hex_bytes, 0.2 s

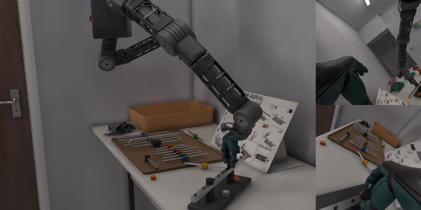R 239 483 1324, -2 100 1, -19 -1 98, 31, tips 15 23 124, 24 69 125, 6 70 125, -10 40 66. L 130 120 1973, 34 71 -61, -34 70 62, 96, tips 15 12 123, 21 -106 124, 4 -106 125, -13 -107 122. Base. Camera 579, -1 20 98, 100 4 0

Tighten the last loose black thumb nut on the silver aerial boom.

8037FE80C7FD80086DC2080080D8008067EA8078007E5800800800800800800800800800800000800800800800800800800800800800800800800800800
